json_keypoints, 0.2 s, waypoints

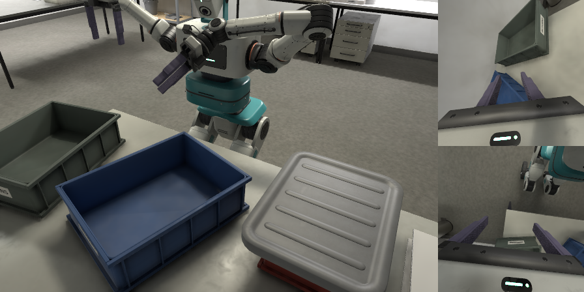R 343 -312 301, 0 0 -100, 0 100 0, 128. L 490 65 251, 78 -35 -52, -62 -34 -71, 56. Camera 1174 689 651, -71 -42 -57, -52 86 1
{"right": {"points": [343.0, -311.7, 421.4, 343.1, -385.7, 301.4, 343.1, -237.7, 301.4]}, "left": {"points": [396.6, 106.3, 312.9, 466.7, 51.7, 223.8, 513.9, 77.6, 277.5]}}

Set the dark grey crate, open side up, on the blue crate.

{"right": {"points": [343.1, -312.0, 421.3, 343.1, -385.8, 301.2, 343.2, -237.8, 301.4]}, "left": {"points": [410.2, 87.7, 297.2, 485.0, 28.7, 214.9, 529.6, 66.6, 263.4]}}
